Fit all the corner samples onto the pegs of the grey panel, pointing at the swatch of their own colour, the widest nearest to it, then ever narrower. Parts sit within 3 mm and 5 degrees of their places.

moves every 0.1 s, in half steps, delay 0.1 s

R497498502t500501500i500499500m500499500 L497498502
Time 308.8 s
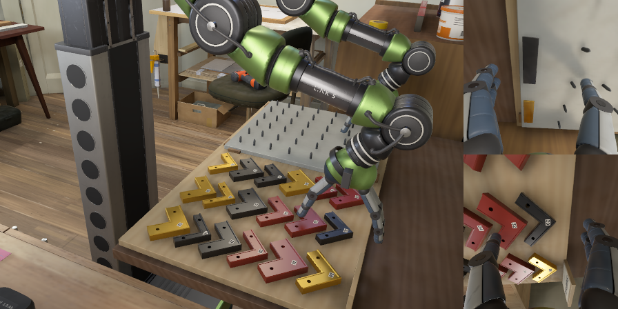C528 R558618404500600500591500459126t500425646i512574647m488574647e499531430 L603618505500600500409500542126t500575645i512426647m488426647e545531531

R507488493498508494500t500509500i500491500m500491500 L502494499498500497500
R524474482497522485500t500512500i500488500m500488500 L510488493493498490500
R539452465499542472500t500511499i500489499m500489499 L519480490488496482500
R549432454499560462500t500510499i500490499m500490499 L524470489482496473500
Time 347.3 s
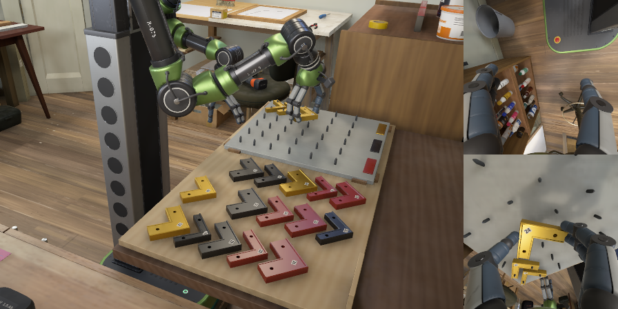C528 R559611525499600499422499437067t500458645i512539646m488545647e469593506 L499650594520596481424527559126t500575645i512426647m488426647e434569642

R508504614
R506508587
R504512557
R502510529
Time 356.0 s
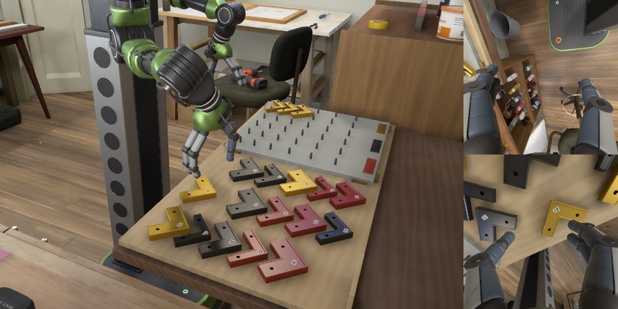C528 R493612444501600500424501435085t500449646i512550647m488551647e440562509 L499615594520596481424527559126t500575645i512426647m488426647e434534642

R473528458
R488520482
R496510493
hold
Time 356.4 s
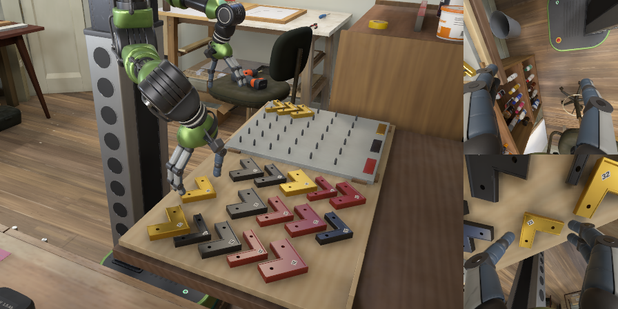C528 R487616435500600501424501435085t500449646i512550647m488551647e443562504 L499615594520596481424527559126t500575645i512426647m488426647e434534642

hold
hold
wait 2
R501500502
hold
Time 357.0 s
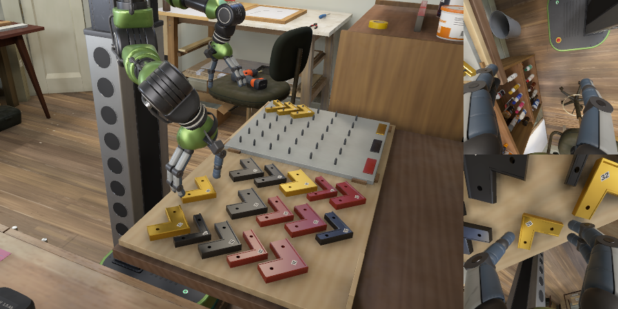C528 R487617435500600500424500435085t500449646i512550647m488551647e443562503 L499615594520596481424527559126t500575645i512426647m488426647e434534642

hold
hold
R501506502500502500500
R501514502500504500500 L500500500
R501524502
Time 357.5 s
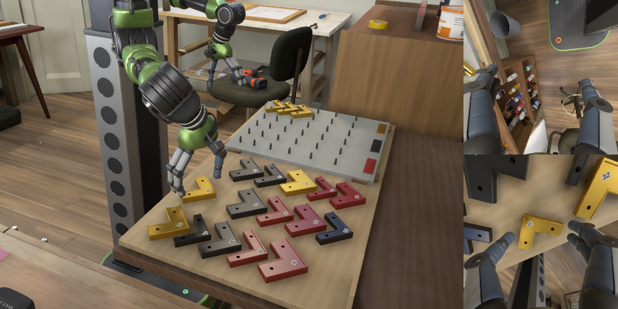C528 R488617435500600500424500435085t500449646i512550647m488551647e443562504 L499615594520596481424527559126t500575645i512426647m488426647e434534642

R500528500
R500526500
R499520498
hold
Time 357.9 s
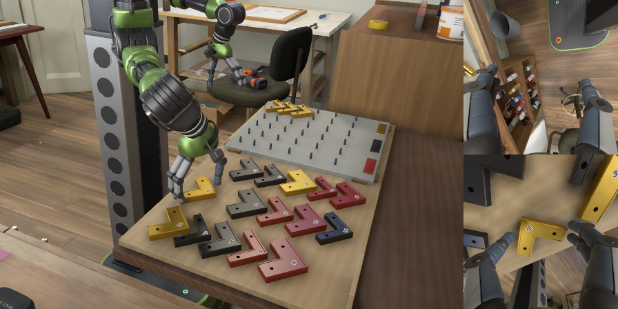C528 R488622435500600500423500436085t500449646i512550647m488551647e443562504 L499615594520596481424527559126t500575645i512426647m488426647e434534642

hold
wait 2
R501502502t500505500i500495500m500495500
hold
Rt500505500i500495500m500495500
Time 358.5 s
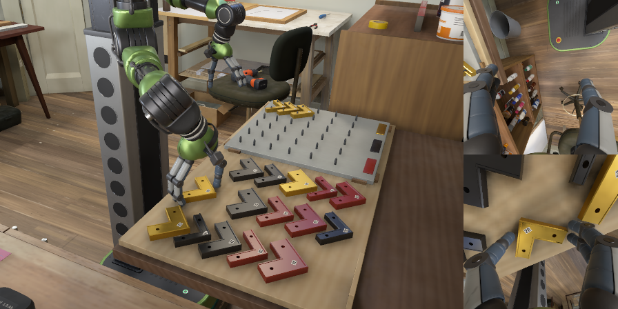C528 R488623435500600500423500436083t500449646i512550647m488550647e443562504 L499615594520596481424527559126t500575645i512426647m488426647e434534642

Rt500505500i500495500m500495500
R500500500i500495500m500495500
Rt500502500i500499500m500498500
Rt500505500i500498500m500495500
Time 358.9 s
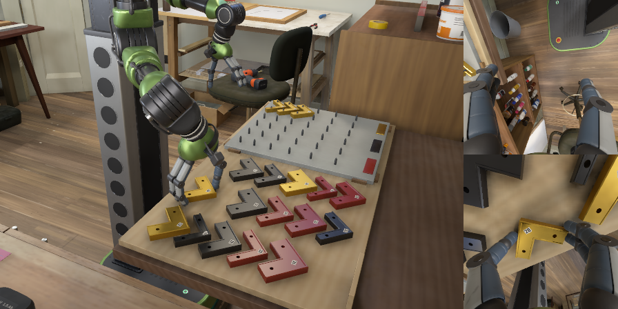C528 R488623435500600500423500436073t500454646i512543646m488546647e443562504 L499615594520596481424527559126t500575645i512426647m488426647e434534642

Rt500506500i500497500
Rt500508500i500496500m500493500
R500496500i500496500m500492500
R501482502m500491500
R503462505t500507499
R516444521
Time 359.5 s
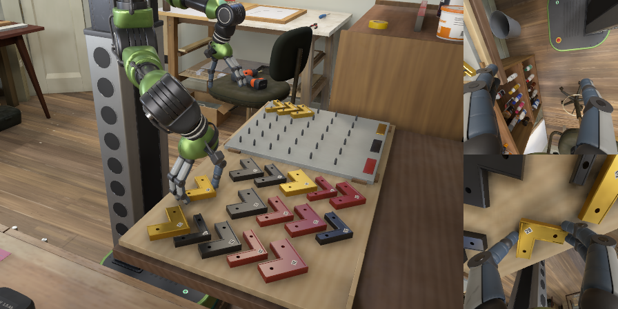C528 R488621435500600500423500436070t500456646i512540647m488546647e443562504 L499615594520596481424527559126t500575645i512426647m488426647e434534642

R532436541
R555446569
R571464594
R582484607
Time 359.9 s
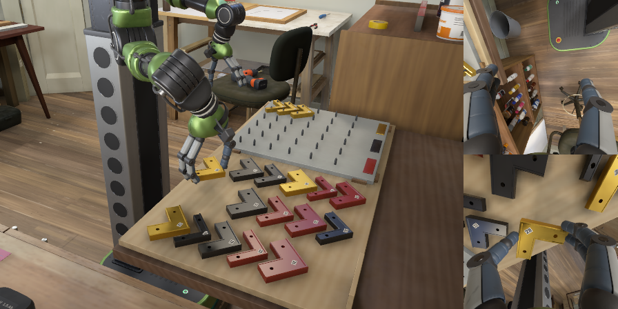C528 R494612443500600500423500436070t500456645i512540647m488546647e442562507 L499615594520596481424527559126t500575645i512426647m488426647e434534642

R585494609
R587500608
R590502608
R591502610501502497500
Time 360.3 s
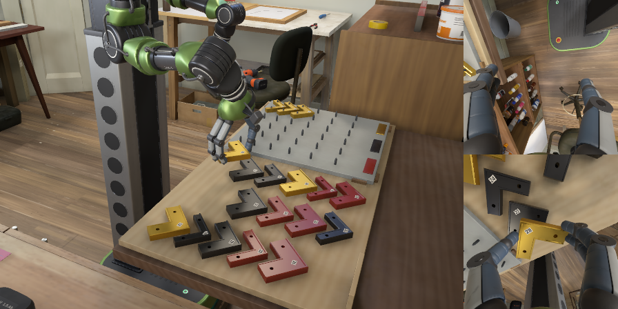C528 R509611461499600500423499436070t500457645i512540647m488546647e436562511 L499615594520596481424527559126t500575645i512426647m488426647e434534642

R590500613
R587500615
R585502616
R584502615
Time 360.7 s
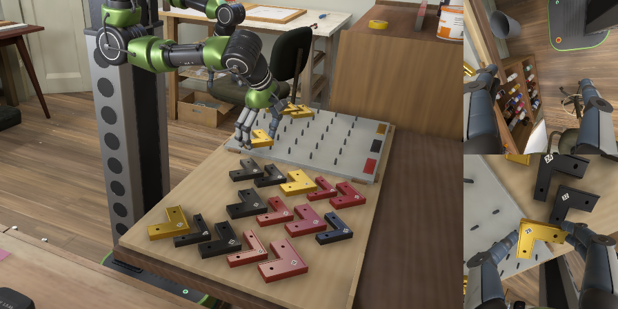C528 R524611480499600499423499436070t500457645i512540647m488546647e434562508 L499615594520596481424527559126t500575645i512426647m488426647e434534642

R586500613
R588496612
R588492610
R588494610
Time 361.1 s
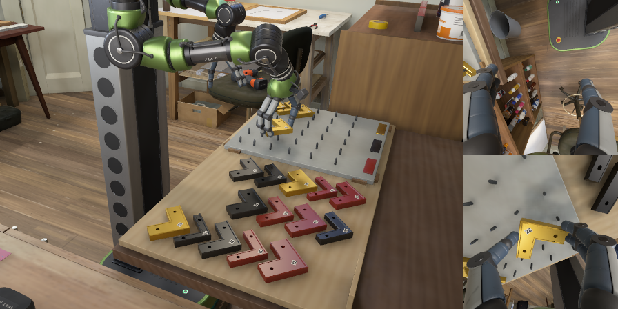C528 R539611499499600499423499436070t500457645i512540647m488546647e440562504 L499615594520596481424527559126t500575645i512426647m488426647e434534642

R587496611
R588500612
R590500613
R590500613
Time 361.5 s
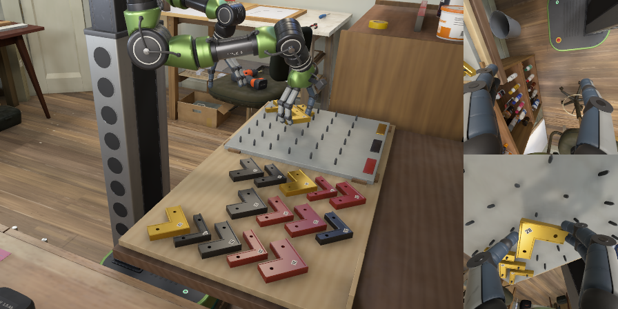C528 R554610517500600499423499437070t500457645i512540647m488546647e452562503 L499615594520596481424527559126t500575645i512426647m488426647e434534642

R589498611
R579500603
R568502589
R548508566
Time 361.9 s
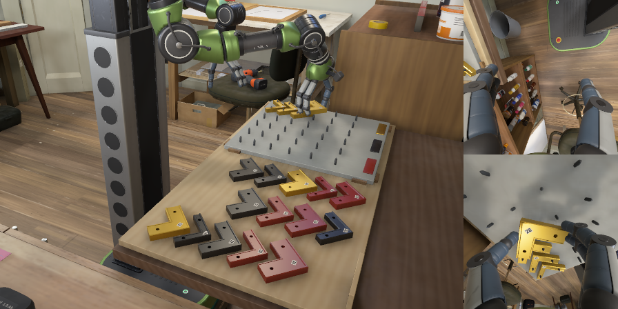C528 R569610536500600499423499437070t500457645i512540647m488546647e469558508 L500615594520596481424527559126t500575645i512426647m488426647e434534642

R534510545
R517508522
hold
hold
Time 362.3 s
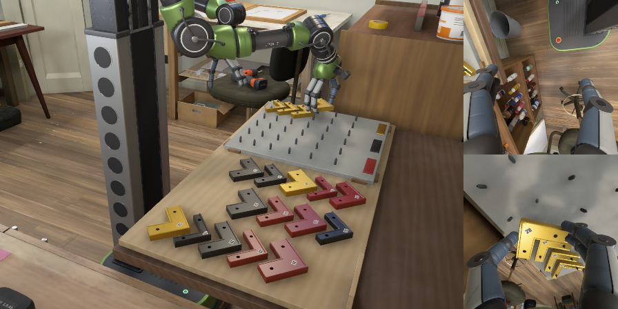C528 R575612543500600500423500436070t500457645i512540647m488546647e477555511 L500615594519596481424527559126t500575645i512426647m488426647e434534642

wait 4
R496498498
hold
hold
hold
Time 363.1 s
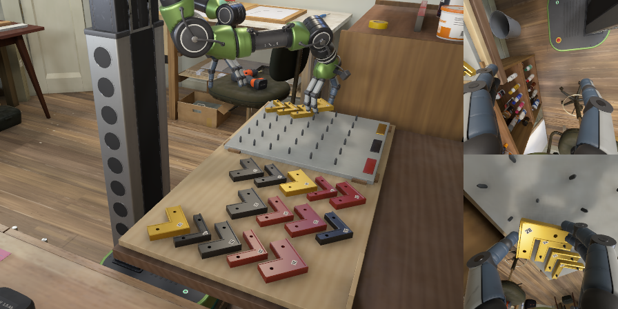C528 R575612543500600500423500437070t500457645i512540647m488546647e477556511 L500615594519596481424527559126t500575645i512426647m488426647e434534642

hold
R497504499
R497508499
R497510499
R497508499
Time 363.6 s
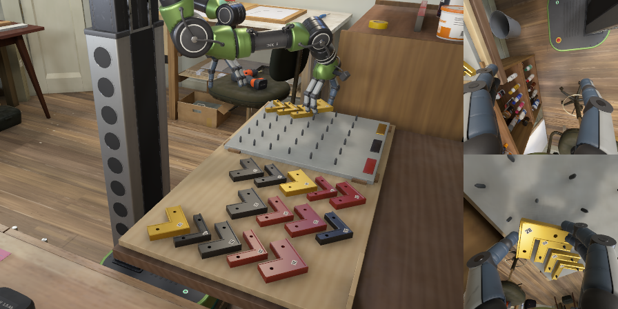C528 R574613543500600500423500437070t500457645i512540647m488546647e477556511 L500615594520596481424527559126t500575645i512426647m488426647e434534642

R497510499
R499516498
R499520498
R500524500
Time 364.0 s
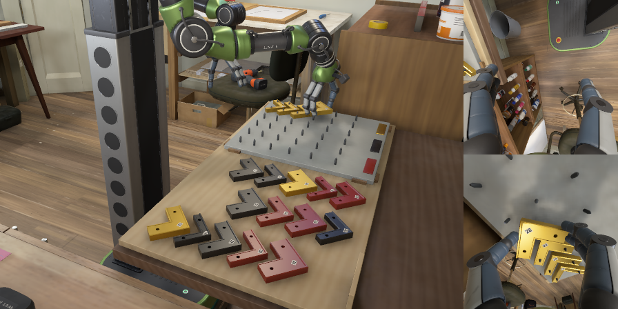C528 R574615543500600500423500437070t500457645i512540647m488546647e477556511 L500615594520596481424527559126t500575645i512426647m488426647e434534642

R500522500
R497522499
R497514499
hold
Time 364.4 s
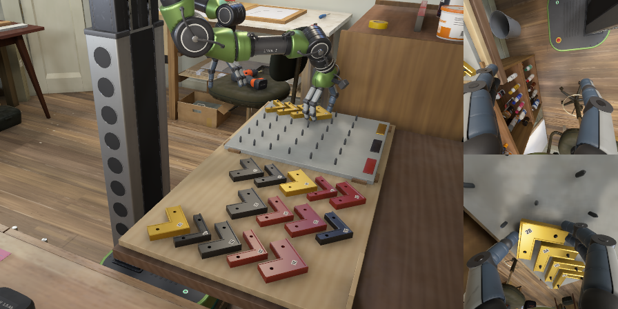C528 R575619543500600500423500437069t500457645i512540647m488546647e477555511 L500615594520596481424527559126t500575645i512426647m488426647e434534642

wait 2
Rt500504500m500493500
R498496501t500501500i500499500m500498500
R499492498t500499500i500501500m500501500
R499488498t500498500i500503500m500502500
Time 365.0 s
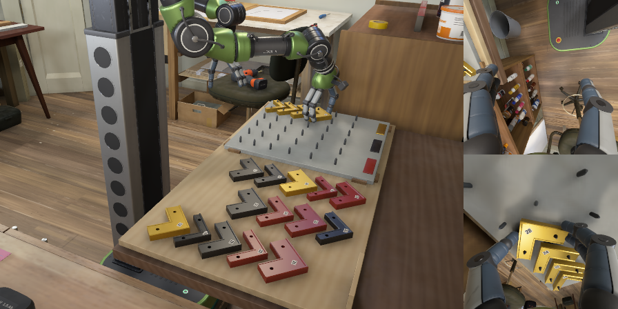C528 R575620543500600500423500437070t500456645i512540647m488547647e477555511 L500615594519596481424527559126t500575645i512426647m488426647e434534642

R497480499t500497500i500504500m500503500
R492474495t500496500i500505500m500504500
R477464472500498500500t500489500i500513500m500510500
R457462445t500491500m500506500
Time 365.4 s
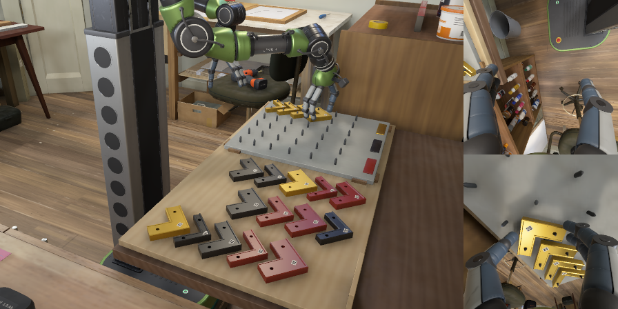C528 R574617543500600500423500437077t500453645i512544647m488550647e477556511 L500615594519596481424527559126t500575645i512426647m488426647e434534642

R438472419498498501500m500502500
R425486401497498499500
R422496391i500501500
R423498386497498499500
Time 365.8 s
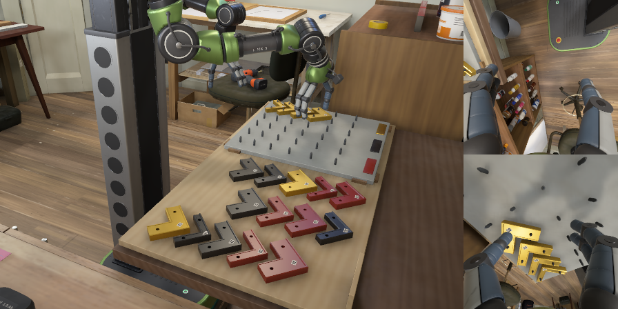C528 R566612532500600499423500436093t500445645i512555647m488555647e467559507 L500615594519596481424527559126t500575645i512426647m488426647e434534642

R423498386498496501500
R424498387
R425498389
R426496391498498501500
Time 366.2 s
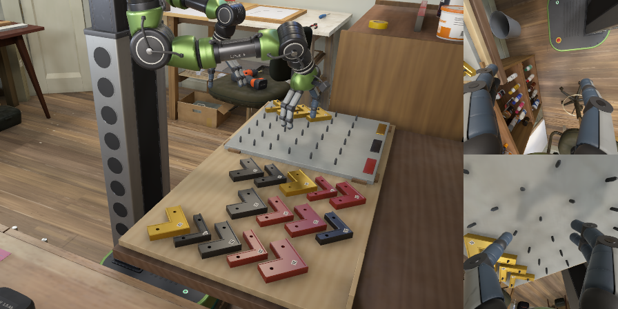C528 R553612513501600499425500434094t500445645i512555647m488555647e453562503 L499615594520596481424527559126t500575645i512426647m488426647e434534642

R423498390496498501500
R421498389
R419502391497498502500
R420502392498498501500
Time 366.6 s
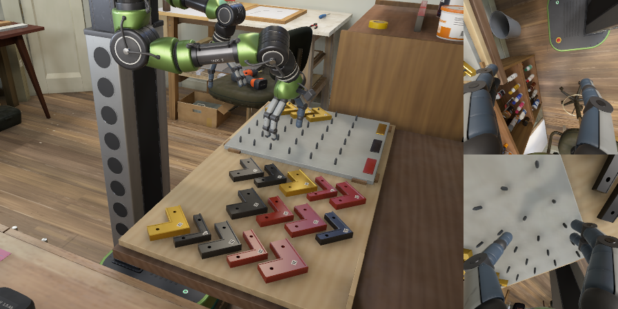C528 R540612494501600498425499433094t500445645i512555647m488555647e442562503 L499615594520596481424527559126t500575645i512426647m488426647e434534642

R418502393498496501500
R419498391
R420498388496498501500
R421498387496498501500
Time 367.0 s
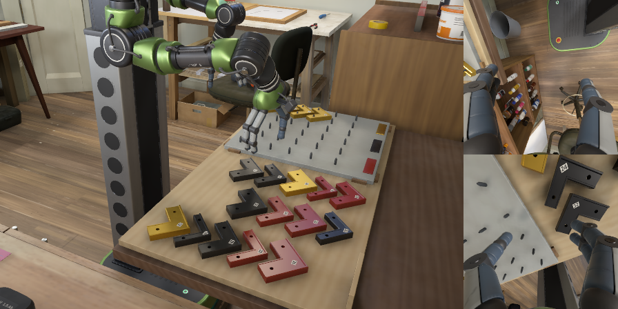C528 R526612476501600498427499432094t500445645i512555647m488555647e437562507 L499615594520596481424527559126t500575645i512426647m488426647e434534642

R421500387497498502500
R422502388497498502500
R422502388497498502500
R422500388497498502500
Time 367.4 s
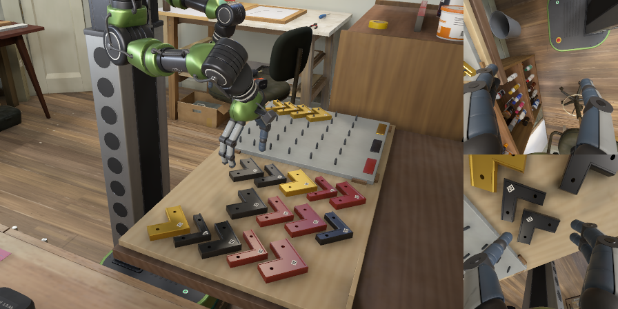C528 R512612457502600496427499431094t500445645i512555647m488555647e439562508 L499615594520596481424527559126t500575645i512426647m488426647e434534642

R422500388497498502500
R420502388
R420502388497498502500
R417500387
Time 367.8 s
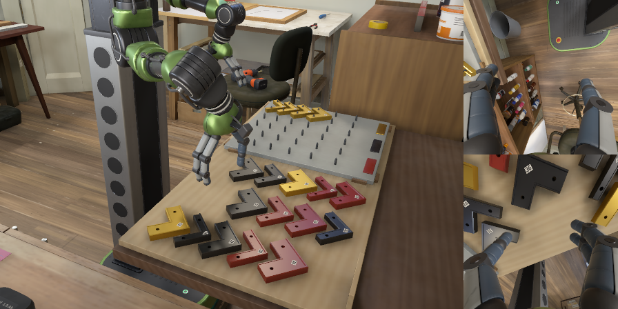C528 R499612438502600495428498430094t500445645i512555647m488555647e443562503 L499615594520596481424527559126t500575645i512426647m488426647e434534642

R418500389497498502500
R419498391497498502500
R427502399494498502500
R438506412
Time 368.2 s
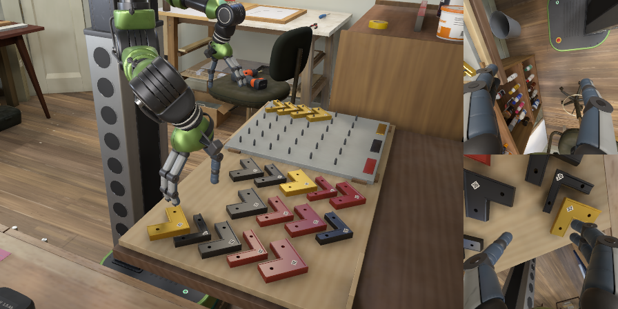C528 R485612419502600494429497430094t500445645i512555647m488555647e446561492 L499615594520596481424527559126t500575645i512426647m488426647e434534642

R457516437
R474522460501498502500
R488518482
hold
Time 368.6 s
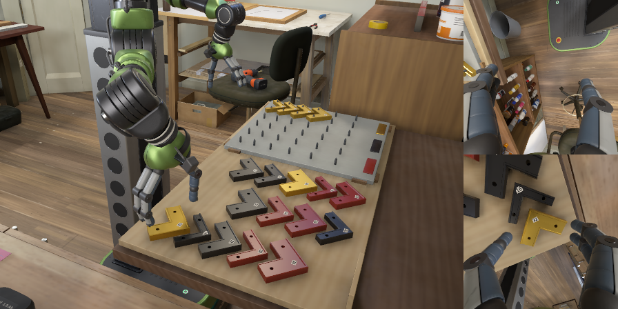C528 R476614407502600492430496429094t500445645i512555647m488555647e447560483 L499615593520596481424527559126t500575645i512426647m488426647e434534642

hold
hold
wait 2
R501500504
hold
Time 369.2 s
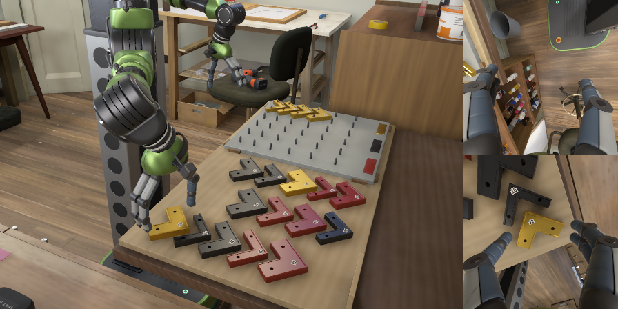C528 R476616406501600493430496429094t500445645i512555647m488555647e447560482 L499615594520596481424527559126t500575645i512426647m488426647e434534642

hold
R501498502
hold
hold
R501506502506496501500
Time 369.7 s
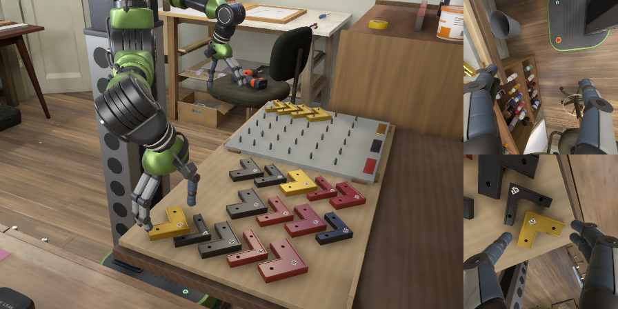C528 R476616406501600493430496429094t500445645i512555647m488555647e447560482 L499615594520596481424527559126t500575645i512426647m488426647e434534642

R500516500509494503500
R500528500511494502500
R500534500509494503500
R498532501
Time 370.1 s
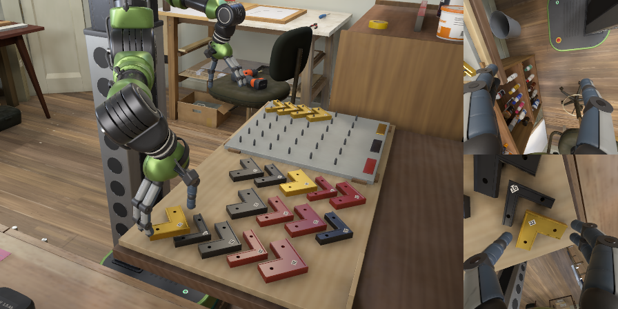C528 R476619406500600498432499427094t500445645i512555647m488555647e448559479 L499615594520596481424527559126t500575645i512426647m488426647e434534642

R498524501503498501500
hold
hold
hold
